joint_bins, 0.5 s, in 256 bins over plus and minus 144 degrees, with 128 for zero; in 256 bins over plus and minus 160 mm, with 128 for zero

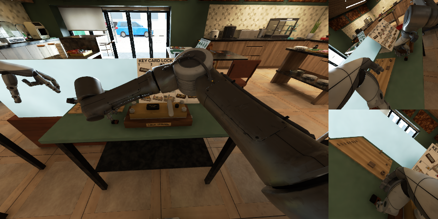R joints 109 8 -91 87 69 -78 108, 597 249 57, 0 0 -100, 100 0 0, 35, tips 14 25 134, 26 77 135, 7 77 135, -11 44 71. L joints 100 101 -85 96 128 -67 -32, 570 501 205, 0 0 -100, -70 71 0, 104, tips 9 11 133, 26 -112 135, 7 -113 135, -11 -43 71. Torso joints 529. Base. Camera 141 -1 440, 79 -5 -62, -6 -100 0

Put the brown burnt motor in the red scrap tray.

127 127 127 128 127 128 129 87 128 128 128 128 128 128 128 128 128 128 128 128 128 128 128 128 128 128 128 255 128 128 128 128 128 128 128 128 128 128 128 128 128 128 128 128
